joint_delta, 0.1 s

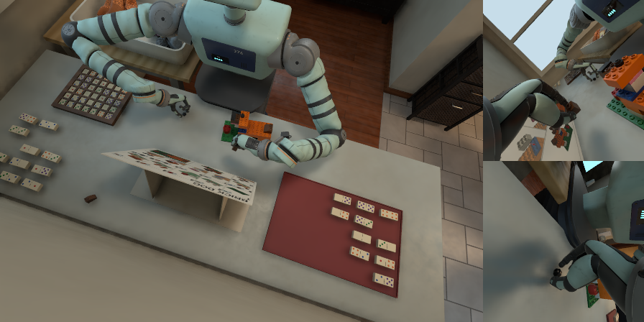R joints 61 79 -63 140 126 -67 -77, 293 -148 755, 14 29 -95, -87 49 2, 13, tips 13 22 105, 13 57 106, 6 37 62. L joints 41 49 -9 120 134 -91 -9, 422 119 869, -10 -42 -90, 1 91 -42, 4, tips 15 -27 104, 15 -50 105, 6 -38 53. Torso joints 122. Base. Camera 777 199 1597, -39 -6 -92, -30 95 6

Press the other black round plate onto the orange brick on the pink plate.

R425538540512490574377499t500500500i500500500m500500500 L500500500500500500500496t501485495i501515494
